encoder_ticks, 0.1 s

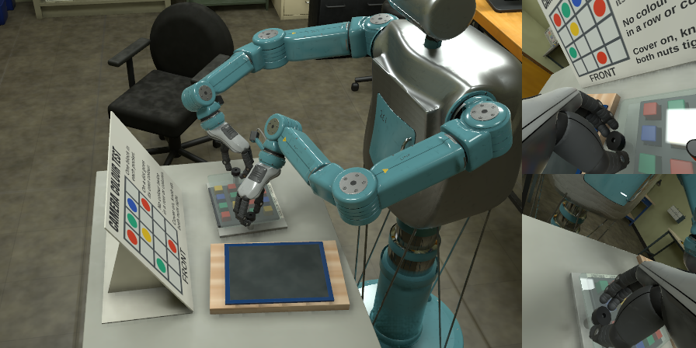R joints 84 31 -85 67 118 -86 -96, 495 -156 54, 0 1 -100, -63 78 1, 32, tips 15 23 124, 24 70 126, 6 71 126. L joints 77 8 -85 91 36 -109 113, 510 30 53, 0 0 -100, -80 -60 0, 32, tips 16 -23 124, 24 -70 125, 6 -70 125. Torso joints 301. Base. Camera 837 1112 1024, -25 -76 -60, -95 30 2
3000,2398,1078,2809,3385,1070,953,32,15,23,124,24,70,126,6,71,126,2924,2136,1082,3085,2456,809,3329,32,16,-23,124,24,-70,125,6,-70,125,301,0,0,2048

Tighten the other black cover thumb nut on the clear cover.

3004,2393,1075,2809,3378,1063,951,32,15,23,124,24,70,126,6,71,126,2924,2133,1082,3081,2455,806,3331,32,16,-23,124,24,-70,125,6,-70,125,301,0,0,2048
